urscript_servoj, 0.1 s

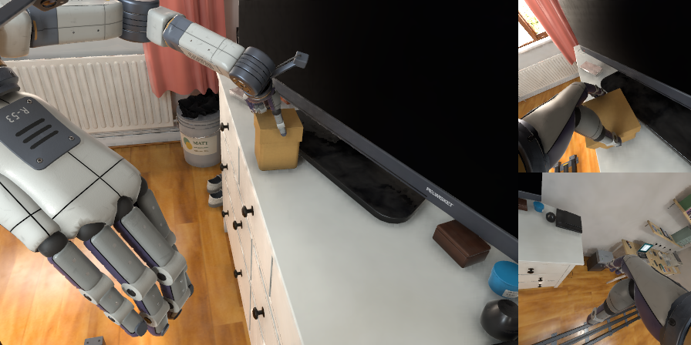R joints 92 24 -60 91 -122 103 -125, 607 -85 388, 0 0 -100, 100 0 0, 96, tips 15 -12 123, 21 106 124, 4 106 125, -13 107 122, -28 104 102. L joints 62 72 -71 89 43 -99 145, 501 608 124, 30 20 -93, 54 -84 -1, 90, tips 16 4 125, 25 -101 125, 7 -101 125, -10 -43 56, -22 -42 51. Torso joints 855. Camera 783 -237 634, -29 74 -60, 93 38 3
servoj([1.6102, 0.4159, -1.0498, 1.5929, -2.1281, 1.7934, -2.1760]) # right
rq_move(0) # right
set_thumb([0.015, -0.012, 0.123]) # right
set_index([0.021, 0.106, 0.124]) # right
set_middle([0.004, 0.106, 0.125]) # right
set_ring([-0.013, 0.107, 0.122]) # right
set_little([-0.028, 0.104, 0.102]) # right
servoj([1.0847, 1.2643, -1.2387, 1.5546, 0.7568, -1.7344, 2.5263]) # left
rq_move(15) # left
set_thumb([0.016, 0.004, 0.125]) # left
set_index([0.025, -0.101, 0.125]) # left
set_middle([0.007, -0.101, 0.125]) # left
set_ring([-0.010, -0.043, 0.056]) # left
set_little([-0.022, -0.042, 0.051]) # left
set_torso([0.855])

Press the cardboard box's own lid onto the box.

servoj([1.6115, 0.4147, -1.0498, 1.5896, -2.1278, 1.7931, -2.1778]) # right
servoj([1.0822, 1.2679, -1.2379, 1.5672, 0.7562, -1.7395, 2.5344]) # left
rq_move(9) # left
set_thumb([0.016, 0.007, 0.124]) # left
set_index([0.025, -0.103, 0.125]) # left
set_middle([0.007, -0.103, 0.125]) # left
